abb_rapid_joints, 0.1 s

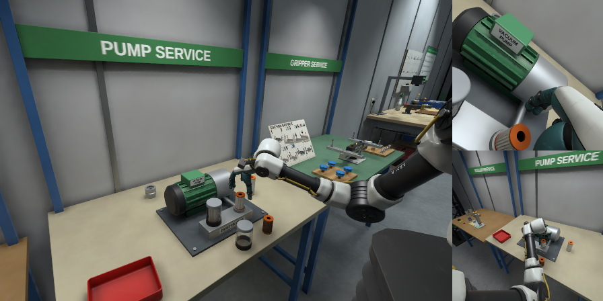R joints 10 30 100 9 -78 37, 479 -441 144, 0 0 -100, 84 -55 0, 87, tips 15 -4 125, 24 98 126, 6 98 125, -10 41 62, -22 40 56. Torso joints 452. Base. Camera 313 298 593, 28 -89 -35, -95 -31 4
MoveAbsJ [9.9,29.9,99.7,8.6,-78.4,36.7], vmax, fine, tool0;
g_MoveTo 86.9;
Set_thumb [14.9,-4.4,124.8];
Set_index [23.7,97.5,125.7];
Set_middle [5.8,97.5,125.5];
Set_ring [-9.9,41.0,62.1];
Set_little [-21.6,39.7,56.1];
Set_torso [452.4];
Set_base [0.0,0.0,0.0];

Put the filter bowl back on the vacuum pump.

MoveAbsJ [8.2,28.0,106.8,7.4,-83.2,36.2], vmax, fine, tool0;
g_MoveTo 90.1;
Set_thumb [15.0,-6.1,124.6];
Set_index [23.6,98.8,125.6];
Set_middle [5.7,99.6,125.3];
Set_ring [-9.9,41.6,64.0];
Set_little [-21.9,40.4,57.2];
Set_base [0.1,0.0,0.0];
